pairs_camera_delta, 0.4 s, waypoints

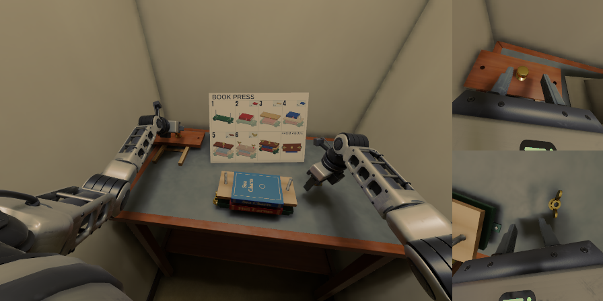R 308 120 612, -8 64 76, 90 -29 34, 44. L -238 -103 808, 12 -5 99, 99 5 -12, 56. Base. Head 26 40. Camera 543, 0 -77 -64

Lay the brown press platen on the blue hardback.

R: position x=+0 y=+0 z=+0 | L: position x=-5 y=-6 z=+12 rotation rx=+1.7 ry=-2.1 rz=+1.0 | base forward=+0 left=+0 turn_left=+0.0
